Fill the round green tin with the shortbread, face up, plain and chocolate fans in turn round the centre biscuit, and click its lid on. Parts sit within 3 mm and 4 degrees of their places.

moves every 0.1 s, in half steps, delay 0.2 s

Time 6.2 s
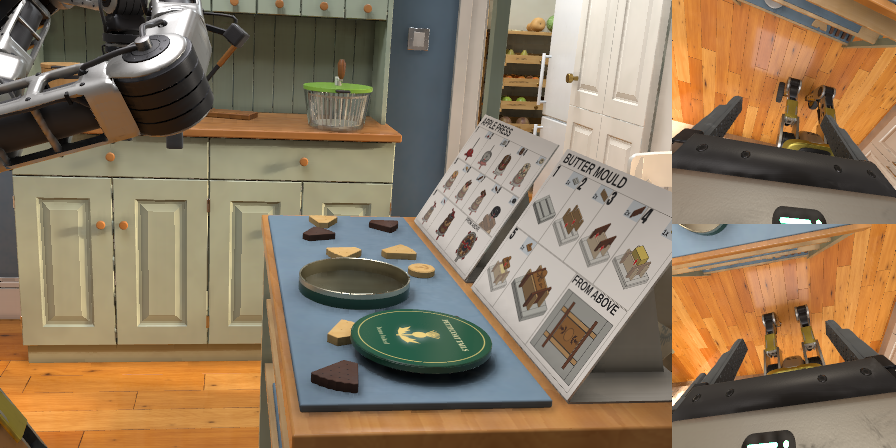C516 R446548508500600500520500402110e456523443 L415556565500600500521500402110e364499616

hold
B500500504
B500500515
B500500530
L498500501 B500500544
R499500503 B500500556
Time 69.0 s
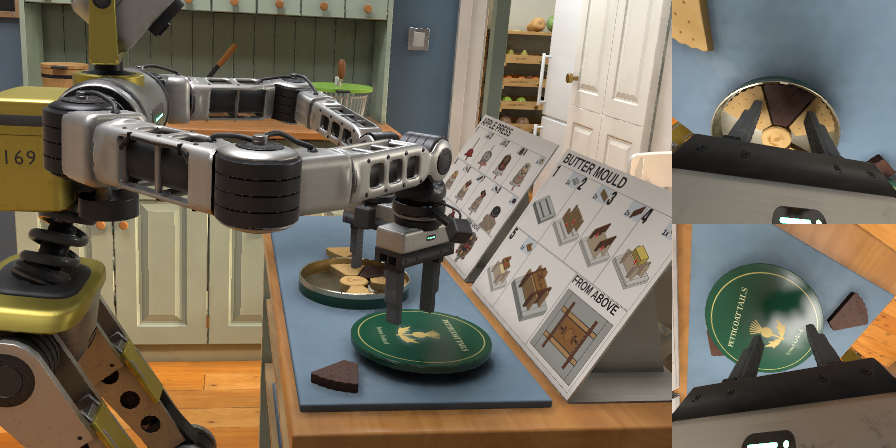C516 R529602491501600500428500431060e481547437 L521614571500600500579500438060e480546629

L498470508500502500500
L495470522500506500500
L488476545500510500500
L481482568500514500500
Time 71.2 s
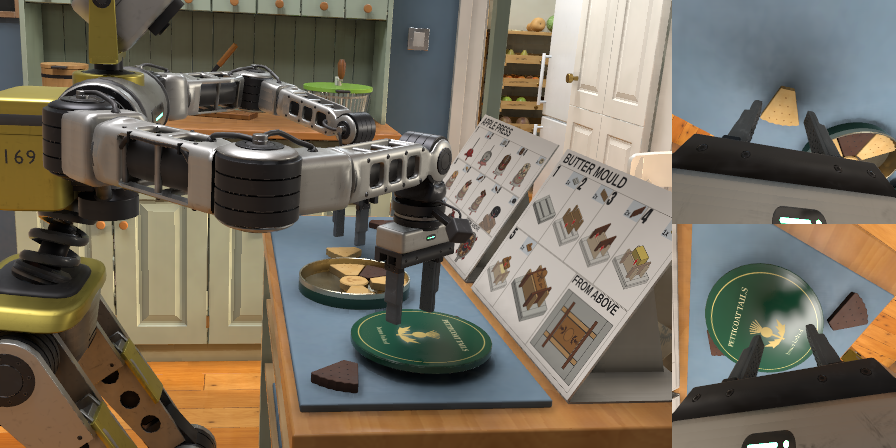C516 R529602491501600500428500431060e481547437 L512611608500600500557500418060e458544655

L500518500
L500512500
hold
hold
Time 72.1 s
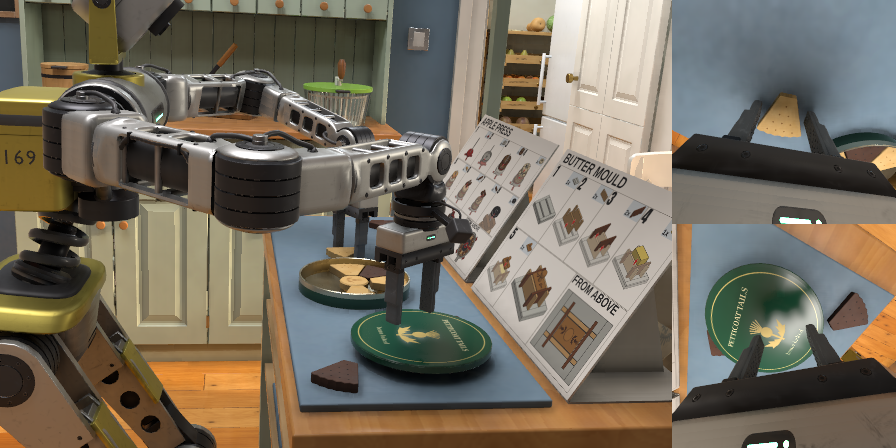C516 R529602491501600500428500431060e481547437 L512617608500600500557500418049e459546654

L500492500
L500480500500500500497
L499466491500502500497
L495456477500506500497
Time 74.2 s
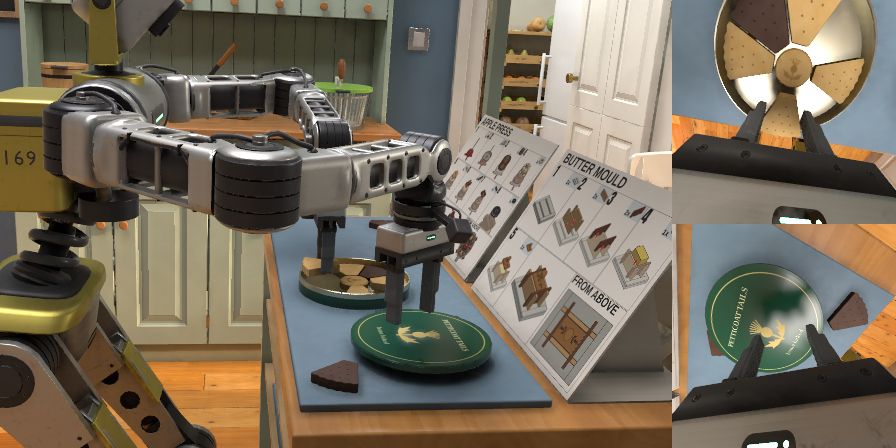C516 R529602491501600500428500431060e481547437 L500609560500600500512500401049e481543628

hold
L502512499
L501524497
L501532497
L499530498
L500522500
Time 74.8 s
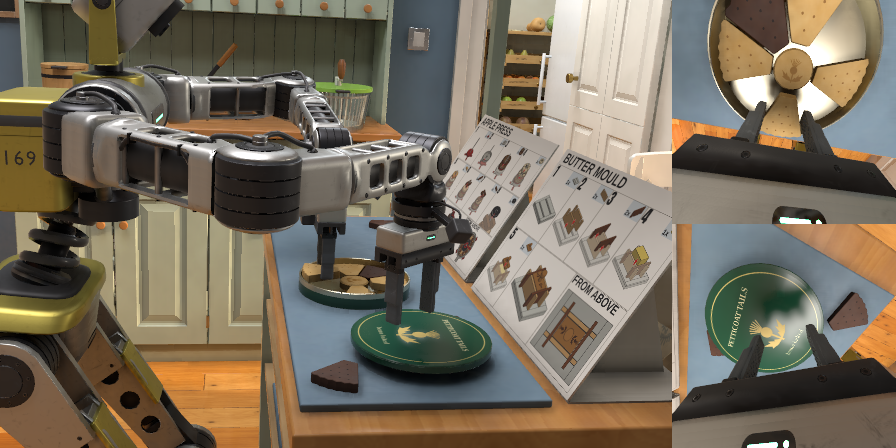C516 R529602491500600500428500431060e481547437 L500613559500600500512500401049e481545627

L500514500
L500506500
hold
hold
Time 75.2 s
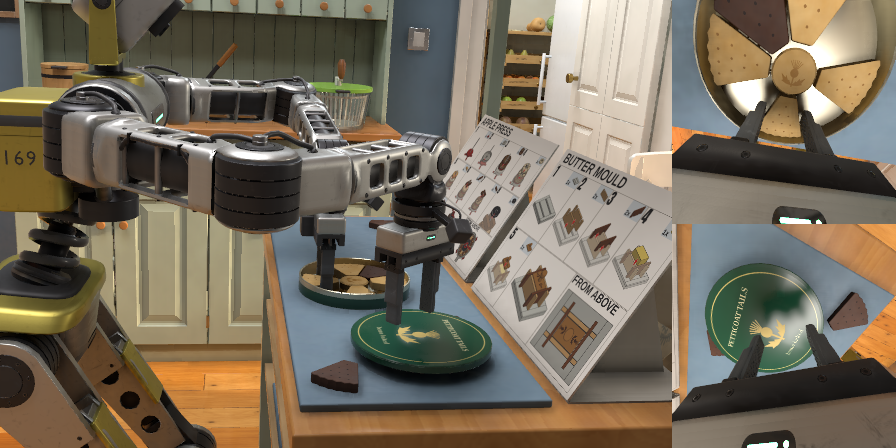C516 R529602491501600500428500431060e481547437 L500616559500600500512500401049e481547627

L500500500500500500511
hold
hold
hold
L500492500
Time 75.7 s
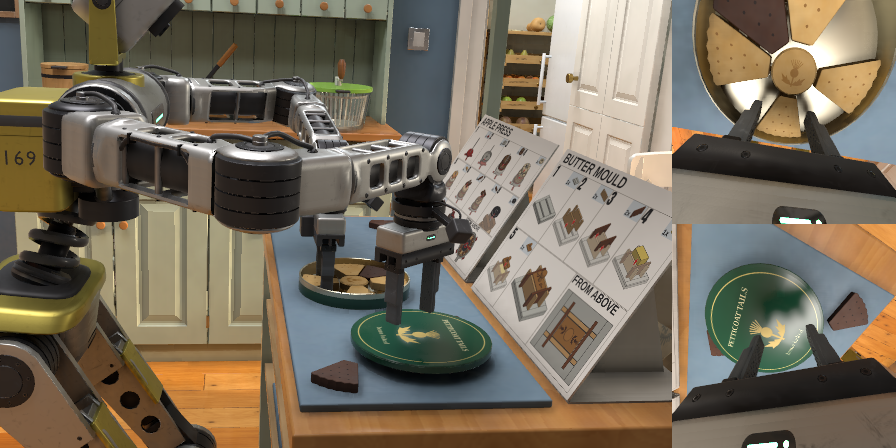C516 R529602491501600500428500431060e481547437 L500616559500600500512500401060e481547627

L500480500
L504468510500496500500
L509462525500488500500
L515464550500476500500
L522472576500462500500
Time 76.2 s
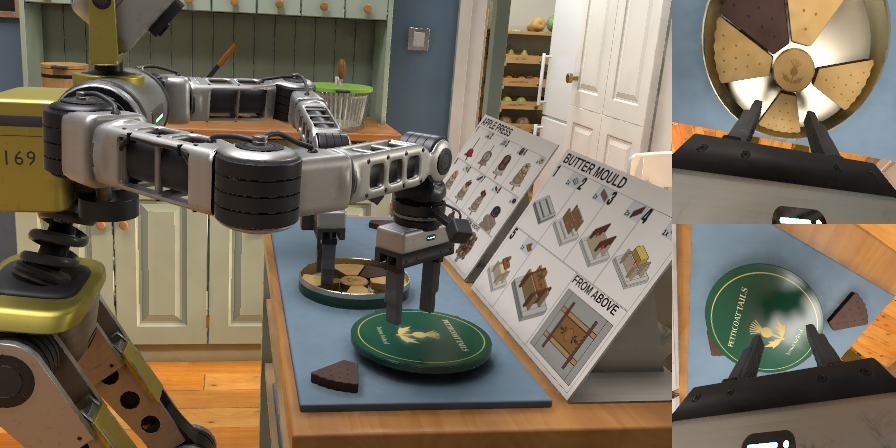C516 R529602491501600500428500431060e481547437 L500611561500600500514500401060e480544630

L530482597500452500500
L535488613500444500500e448492568
R496500498500504500500 L537494619500440500500e447494562
R491502494500514500500 L536500621500440500500e447496555
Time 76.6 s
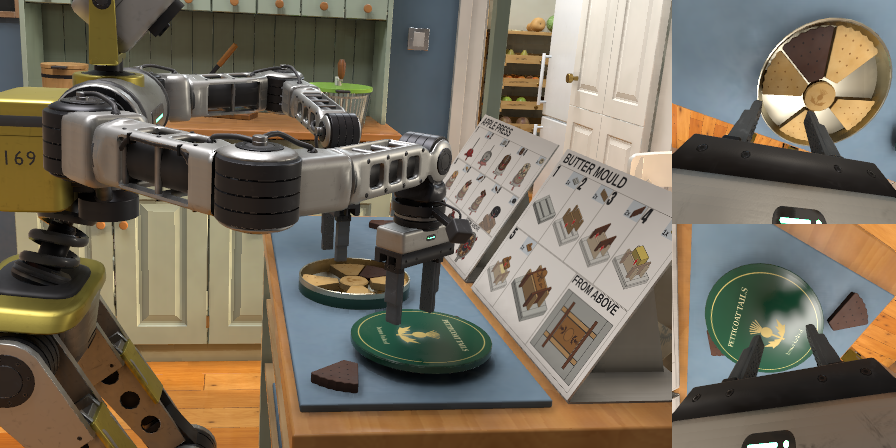C516 R529602491501600500428500431060e481547437 L505606575500600500538500407060e474542639

R484504489500526500500 L537502619500440500500
R476504484500538500500 L537500619502440499500
R468506480500550500500 L537500619503440501500
R464506476501558502500 L536500621501440502500
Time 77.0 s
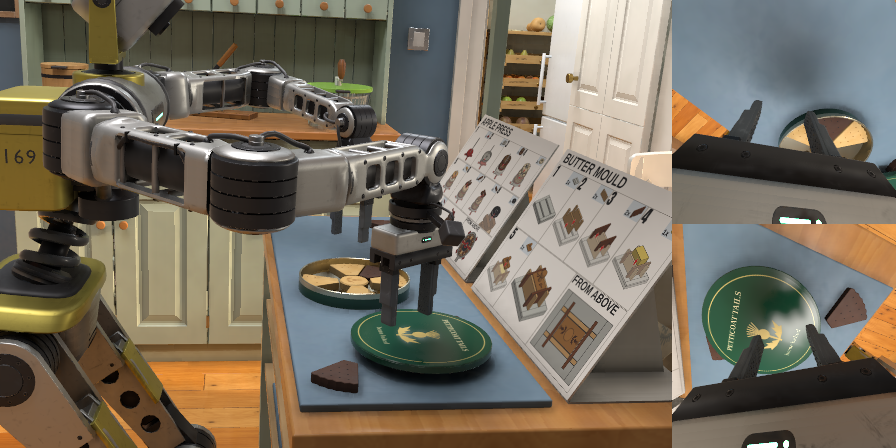C516 R527602490501600500419501441060e479547434 L513606603500600499578499437060e460542653

R460506473501560502500 L537500619500440500500
R458508474498560501500 L537500619502440499500
R461510475498562501500 L537502619502440499500
R461510475500562500500 L537504619502440499500
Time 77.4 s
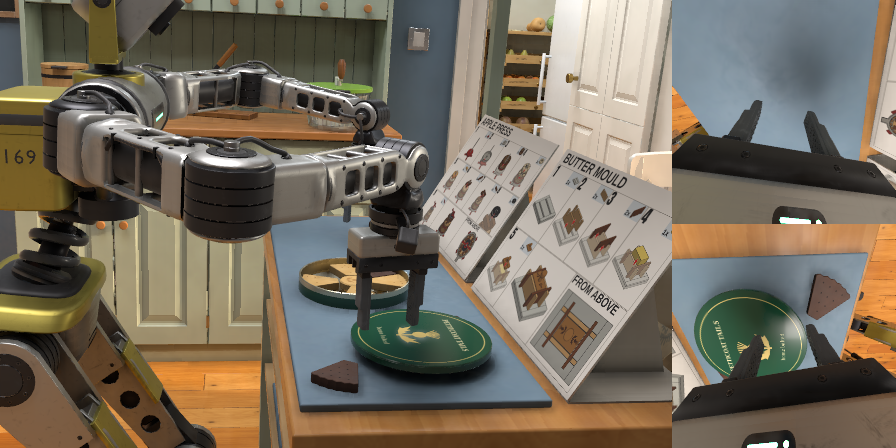C516 R519604484500600500402500479060e472548428 L521606628500600500597500477060e455543657

R464512476500558500500 L534508611502444499500e513498490
R467516478500550500500 L531512594502452499500e524502485
R473518484501540502500 L525514574502462499500
R482516490501528502500 L517516550500474500500
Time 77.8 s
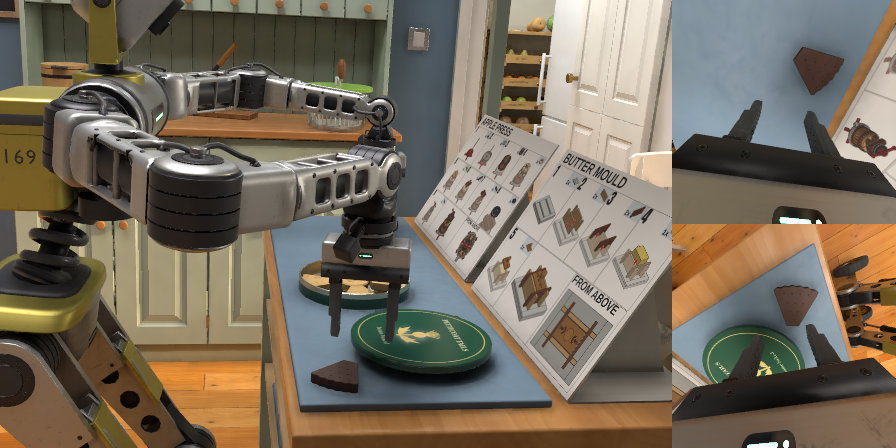C516 R512606480500600500402501518060e467548424 L527607650499600500599501515060e456543656

R489514493500516500500 L512512530502484499500
R493510497500508500500 L508506516502492499500
R496504498500504500500 L503504508
hold
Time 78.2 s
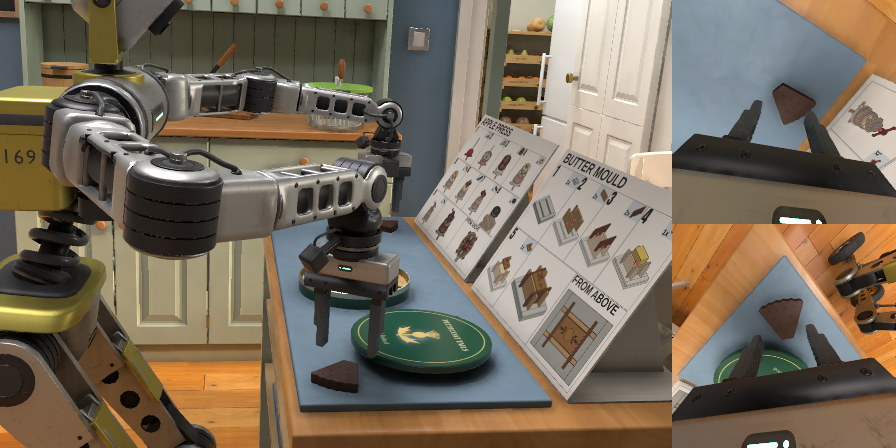C516 R507609477500600500408500539060e462549421 L531609663500600500593500536060e461545653

L502500499500500500500
hold
L500500500
hold
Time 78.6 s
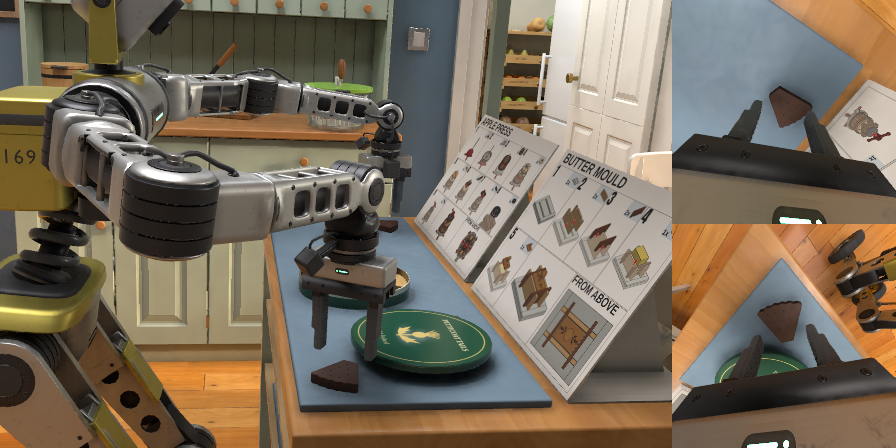C516 R507610477500600500409500541060e462549421 L532610663500600500593500537060e461546653

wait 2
R499514498
R499526498
R501530497
R502524499
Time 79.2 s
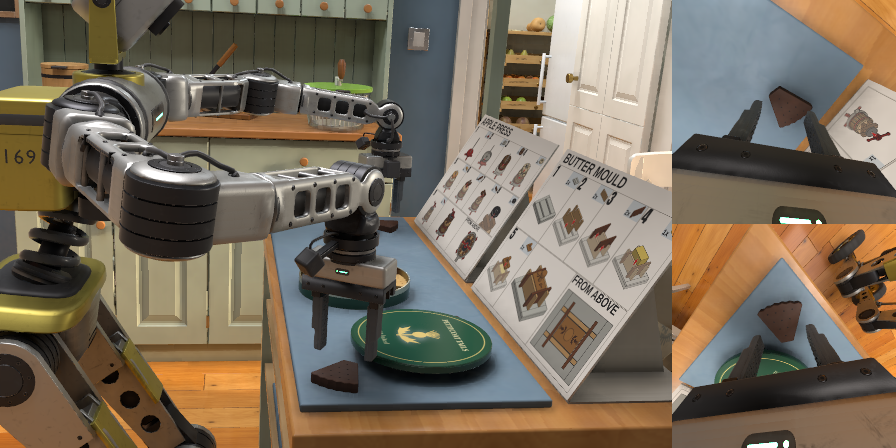C516 R507610477500600500409500540060e462550421 L532610663500600500593500537060e461546653

R500516500
R498510501
hold
R500502500
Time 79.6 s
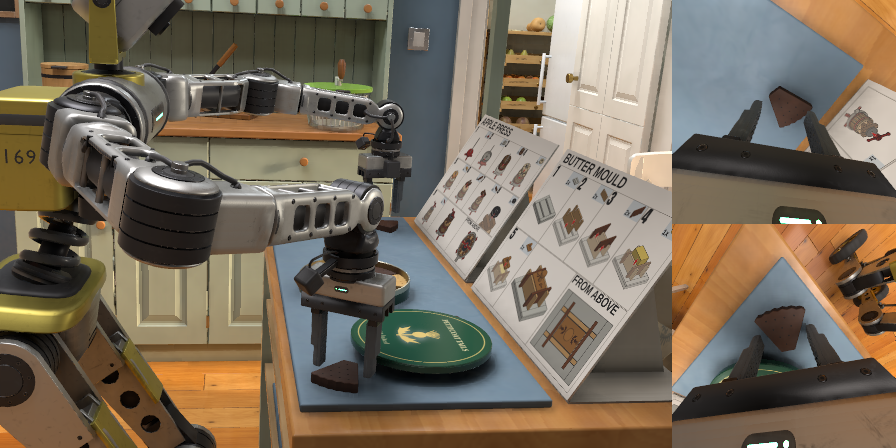C516 R507616477500600500409500541060e462551421 L532610663500600500593500537060e461546653

hold
hold
R500500500500500500486
hold
hold
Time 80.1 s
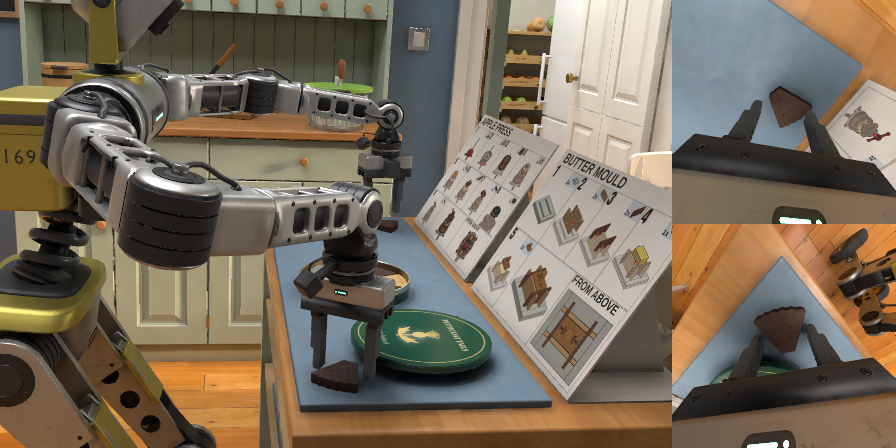C516 R507616477500600500409500541060e462552421 L532610663500600500593500537060e461546653

hold
R500500500500500500496
hold
R500498500
R500486500e503486501
R500472500e499484498
R500460500
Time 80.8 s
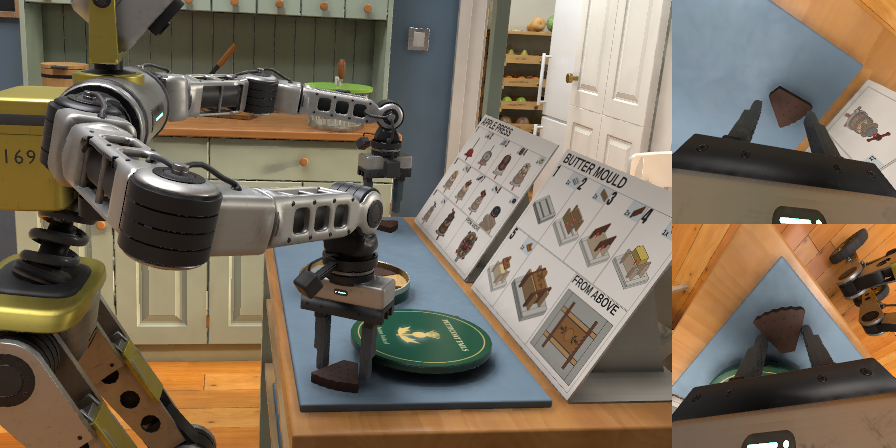C516 R507615477500600500409500540049e462551421 L532610663500600500593500537060e461546653

R499458503
R499466517
R499474536498502501500
R499484559498506501500
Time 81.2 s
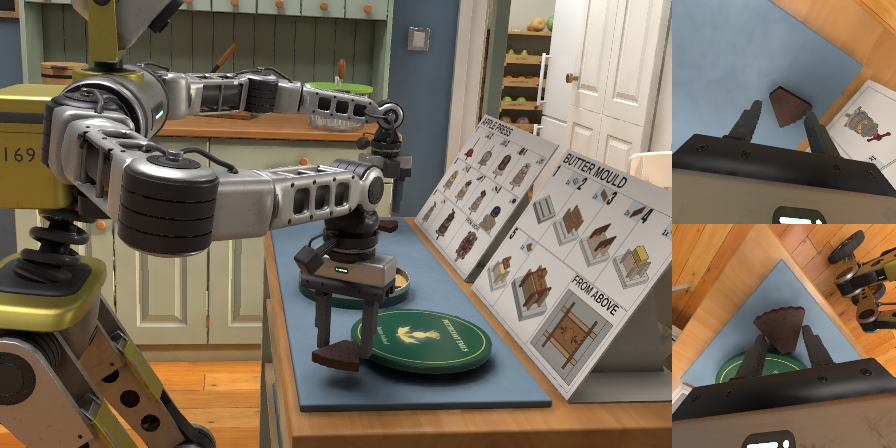C516 R507607478500600500409500541049e463548421 L532610663500600500593500537060e461545653

R500488583500508500500
R499492600502510499500e568502559
R499496607500510500500e571496569
R498500610500510500500
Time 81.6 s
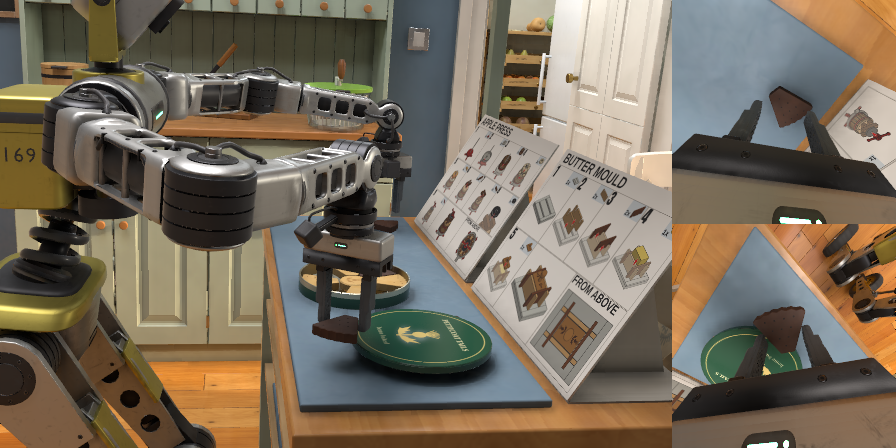C516 R507604494500600500411500546049e474548430 L532610663500600500593500537060e461545653

R499500612500510500500
R497502613502510499500
R497500613502510499500
R497502613502510499500
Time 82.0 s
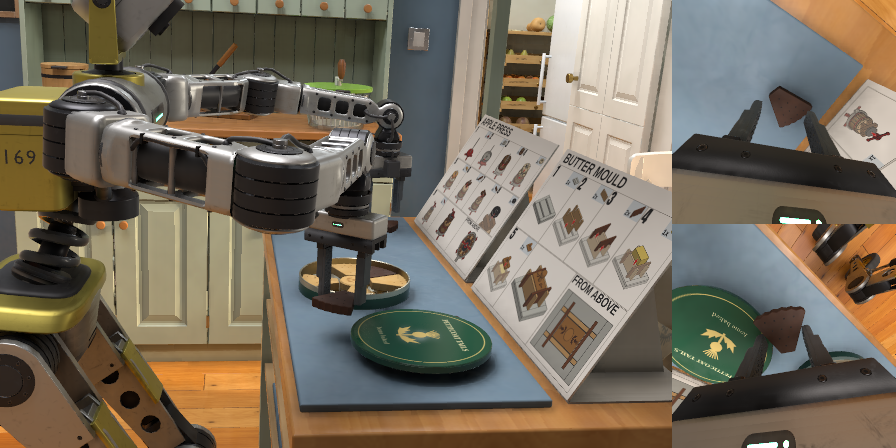C516 R506605518500600499415500552049e488549448 L532610663500600500593500537060e461546653

R496504611502510499500
R496508599500510500500
R497512582500508500500
R499514559502506499500
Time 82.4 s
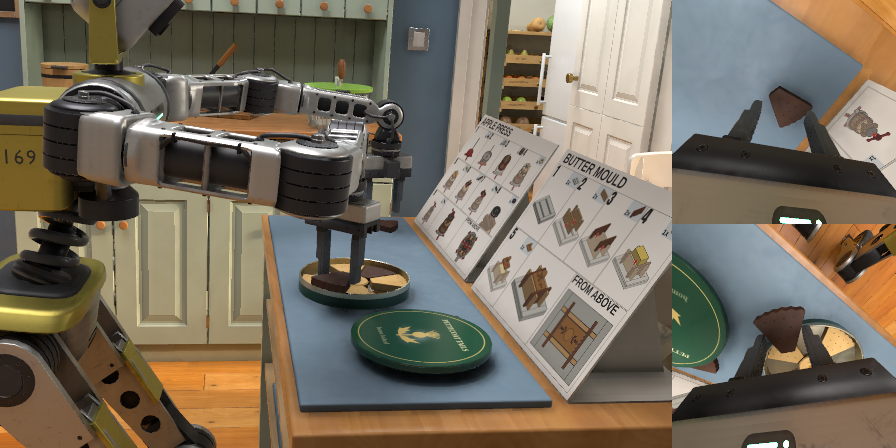C516 R505605541500600499419500558049e496550470 L532610663500600500593500537060e461546653

R500512538
R499508522
R499504510500502500500
R500502504
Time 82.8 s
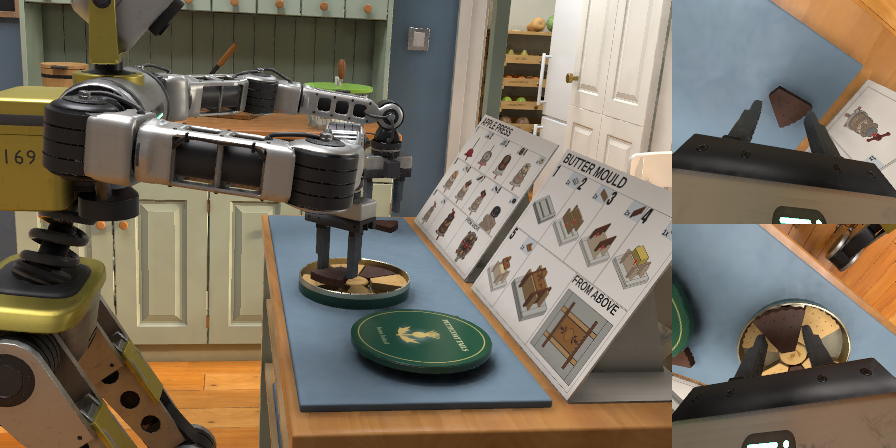C516 R505608550500600500421500561049e497552478 L532610663500600500593500537060e461546653

hold
hold
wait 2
R499508498
R499518498
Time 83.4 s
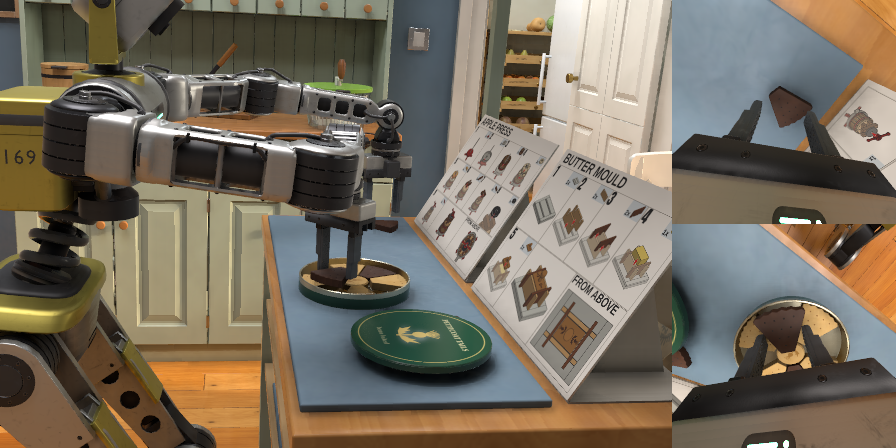C516 R505608551500600500421500561049e497552479 L532610663500600500593500537060e461546653

R499524498
R500522500
R500516500
R500510500
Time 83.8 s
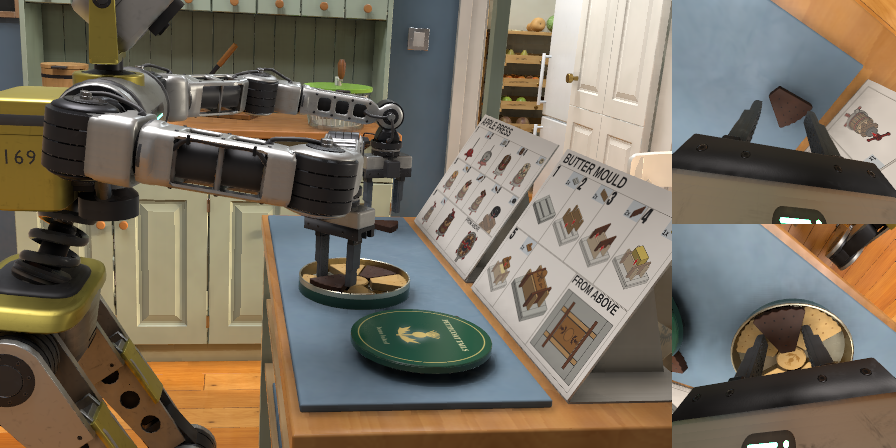C516 R505612551500600499421500561049e497554479 L532610663500600500593500537060e461546653

hold
hold
hold
R500500500500500500515
R500500500500500500511
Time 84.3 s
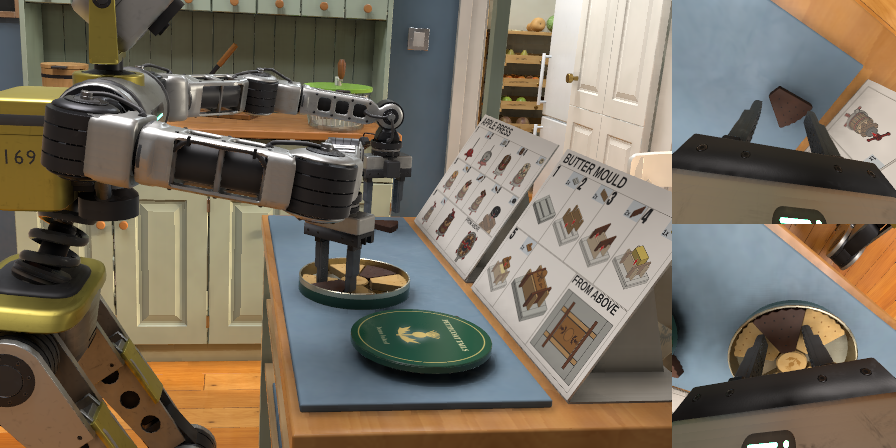C516 R505614551500600500421500561049e497555479 L532610663500600500593500537060e461546653

hold
hold
R500492500
R500478500
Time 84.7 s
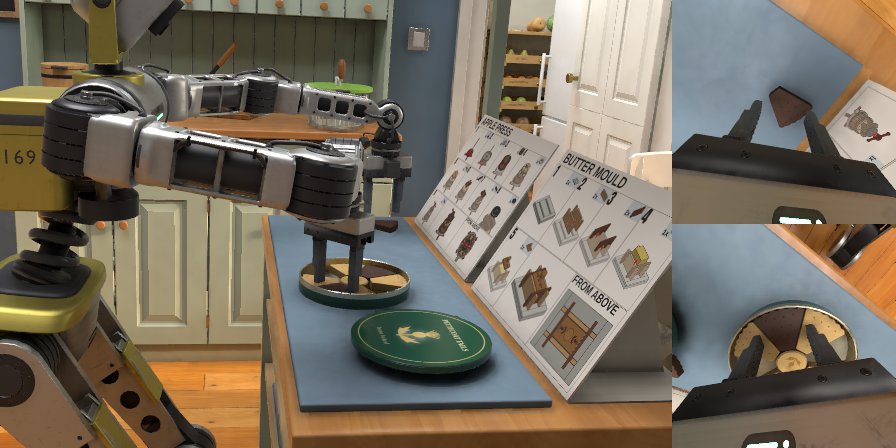C516 R505614551500600500421500561060e497555479 L532610663500600500593500537060e461546653

R505470497500496500500
R515472490501486502500
R530478484500474500500
R543482475500462500500
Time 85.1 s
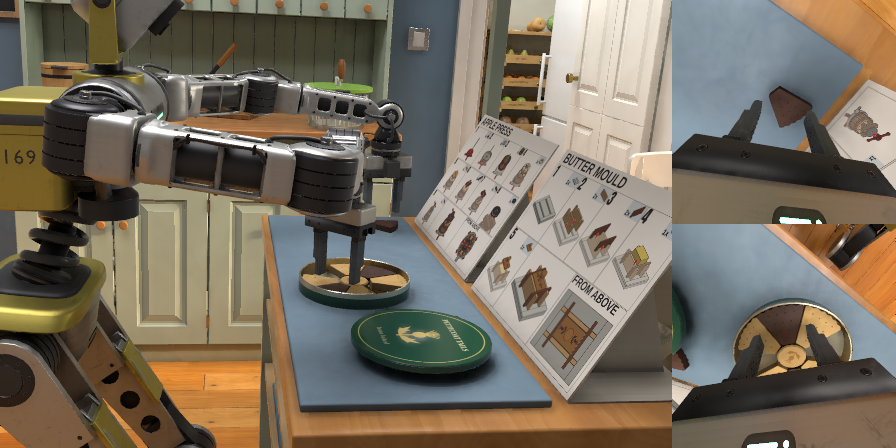C516 R506609550500600500418500558060e497552478 L532610663500600500593500537060e461546653

R555488468500450500500
R564494460500442500500
R568496458500438500500
R568498458500438500500
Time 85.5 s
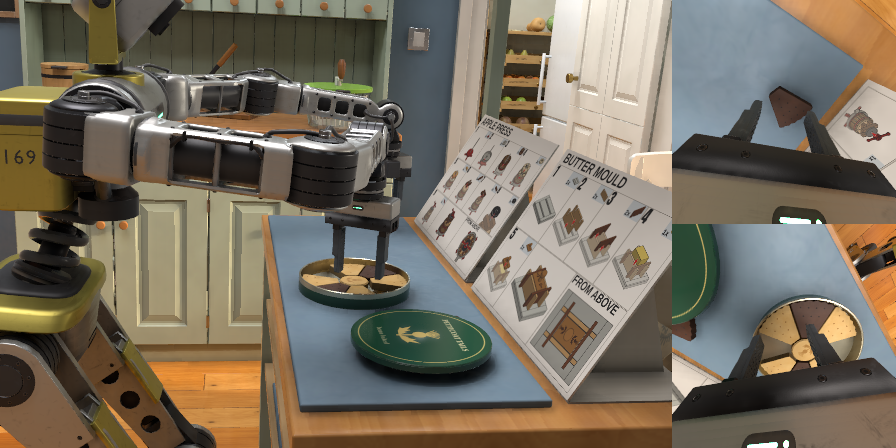C516 R516606544500600500405500532060e497550475 L532610663500600500593500537060e461546653

R566498459500438500500
R568500458500436500500
R570502457500436500500
R569506459502436499500
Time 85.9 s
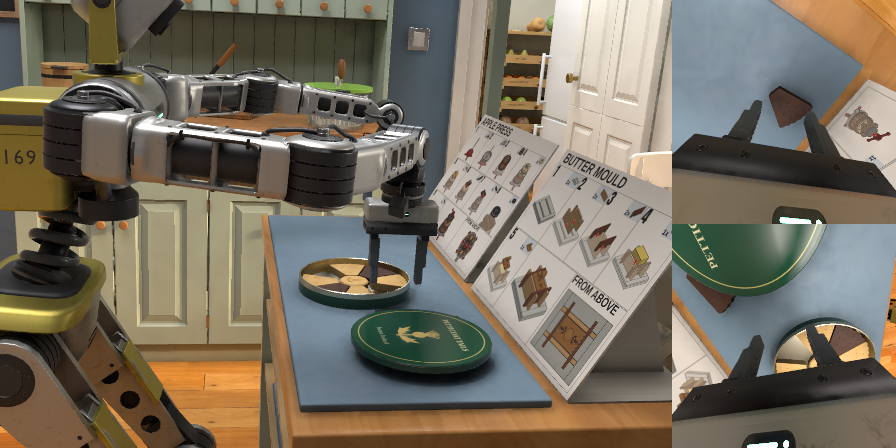C516 R530605535499600500401499488060e496549472 L532610663500600500593500537060e461546653

R564508462501440497500
R555510468499448498500
R543512475499460498500
R531514481500472500500
